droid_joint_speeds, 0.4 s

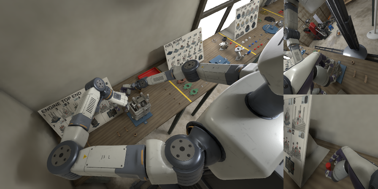R joints 59 -3 -108 35 122 -7 9, 630 140 45, -13 60 -79, 98 21 0, 16, tips 14 25 124, 15 68 125, 7 44 74, -10 40 66, -21 39 59. L joints 68 55 -81 95 114 -82 -93, 447 230 230, 0 0 -100, 61 79 0, 13, tips 16 -26 124, 21 -67 126, 6 -43 74, -9 -40 66, -22 -40 60. Torso joints 869. Base. Camera 88 344 950, 44 -31 -84, -58 -82 0

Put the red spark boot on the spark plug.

[-0.10, -0.05, 0.22, -0.14, -0.02, -0.08, -0.22, 0.83, 0.000, 0.000, 0.000, 0.000, 0.000, 0.000, 0.000, 0.000, 0.000, 0.000, 0.000, 0.000, 0.000, 0.000, 0.000, 0.00, 0.00, 0.00, 0.00, 0.00, 0.00, 0.00, 0.86, 0.000, 0.000, 0.000, 0.000, 0.000, 0.000, 0.000, 0.000, 0.000, 0.000, 0.000, 0.000, 0.000, 0.000, 0.000, 0.000, 0.000, 0.000, 0.000]
